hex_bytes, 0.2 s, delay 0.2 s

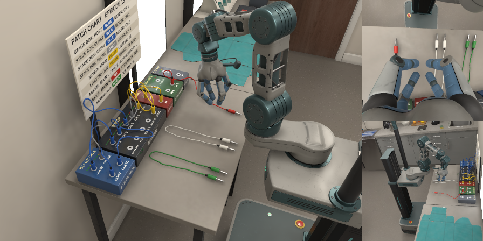R 143 779 952, 20 96 -22, -90 9 -43, 30, tips 0 -24 157, 24 0 158, 0 24 157, -24 0 157. Base. Camera 1758, 1 68 73, 100 -2 0

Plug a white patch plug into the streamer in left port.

8F883F9319658E1827D04800800800800800800800800800800800800800800800
